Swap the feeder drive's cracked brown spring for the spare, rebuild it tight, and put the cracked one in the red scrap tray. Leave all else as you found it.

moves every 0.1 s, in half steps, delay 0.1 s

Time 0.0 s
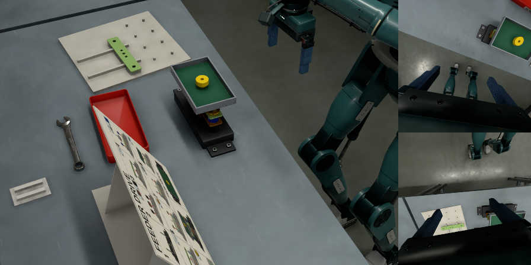C544 R524707629500600500548501413110e559657694 L545711529500600499451501587110e607678494

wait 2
R498500499499502502500
R493498498497502505500
R490498495494504508500e507498504
R485496492491506511500e512494505
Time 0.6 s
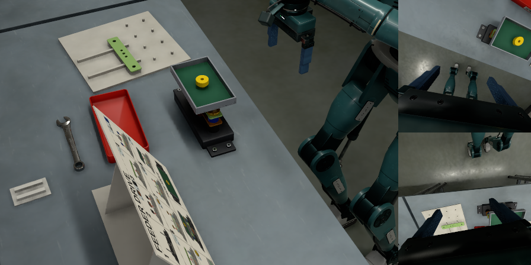C544 R522707628496600498547500412110e560657695 L545711529500600499451501587110e607678494

R480496489489506514500e515494508
R476492489486508517500e516496510
R471490488483510520500e519496513
R467484487480510523500e523496514
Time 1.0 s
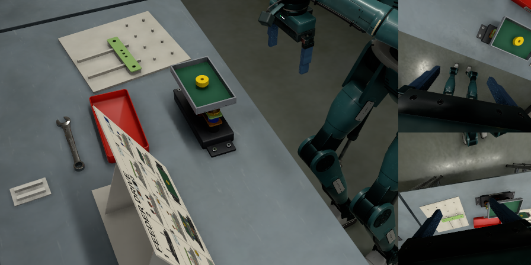C544 R518705626484598489542497409110e563656697 L545711529500600499451501587110e607677494

R464480486478510525500e526496515
R464474484475510526500e528498517
R460468485471512530500e531498520
R460460485468510533500e534500521
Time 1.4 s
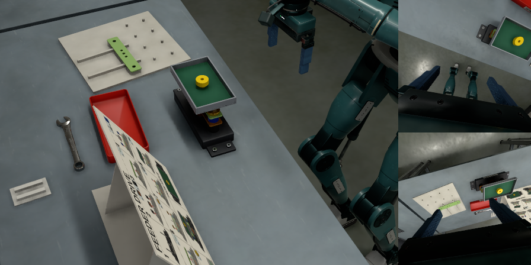C544 R510700623464590474536488408110e569655700 L545711529500600499451501587110e607678494

R462452486466508533500e536502523
R464444486464508534500e539506524
R467436489460506535500e540508523
R474428489459502536500e544510527
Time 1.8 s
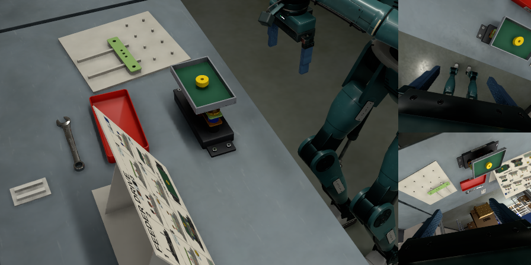C544 R502689620443569455536472411110e577656705 L545711529500600499451501587110e607678494

R483420493457500536500e544514527
R493416496453498537500e544520528
R498412501451494540500e541528532
R500412508452488542500e527544536
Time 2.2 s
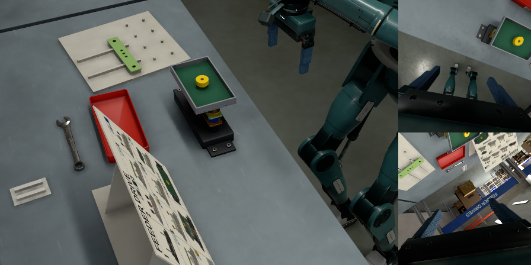C544 R500671619430533437548456424110e586660711 L545711529500600499451501587110e607678494

R498420515453482546500e505568538
R496432514454478547500e481586535
R501444504458474546500e462592526
R518450490461468545500e450592515
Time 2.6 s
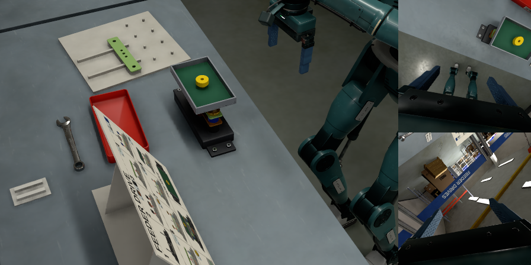C544 R500658621436492424570453446110e585672717 L545711529500600499451501587110e607678494

R537454476467462543500e440588503
R557464460473456542500e435580492
R574478446479450542500e430568482
R589494435487446541500e425556473
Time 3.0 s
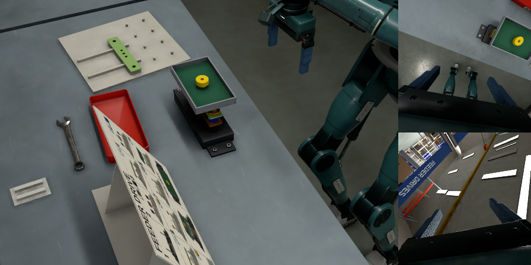C544 R511649613474456414595474485110e570693717 L545711529500600499451501587110e607678494

R604510429496442543500
R616528427505438544500e425534454 Le502500499
R624550427513436544500e424524448
R627566430522436546500e428506442 Le500500500
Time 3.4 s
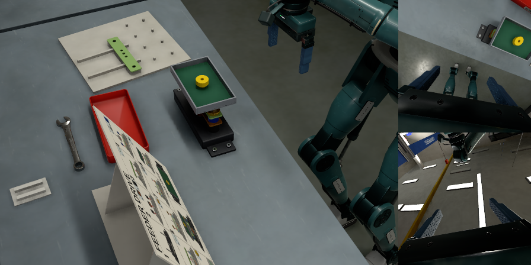C544 R535654597527458414596504528110e554701708 L545711529500600499451501587110e607677494

R624588440531438547500e431496439
R615602451538440551500e439484435 Le500500500
R600614464545446551500e444476431
R581624478550450554500e453462433
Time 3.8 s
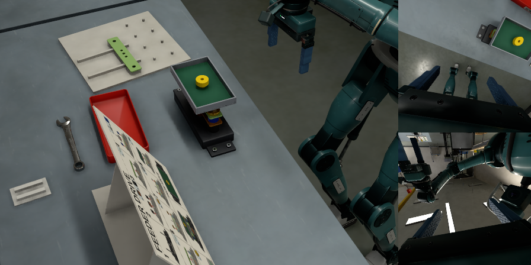C544 R559675587571497430569521569110e541698694 L545711529500600499451501587110e607677494

R558628491555456557500e459454435
R532624503557464558500e466454437
R506612513557474556500e476448442
R481598520557484556500
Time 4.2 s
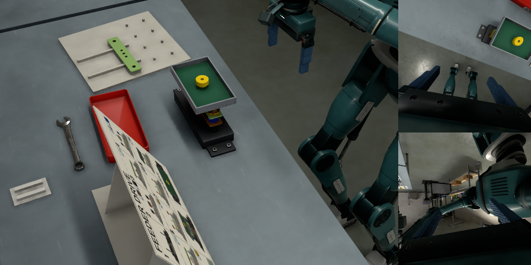C544 R567701587577551460541510591110e534689682 L545711529500600499451501587110e607678494

R459576525554496555500
R445556525549506552500
R434536524544516549500
R430520523537524547500
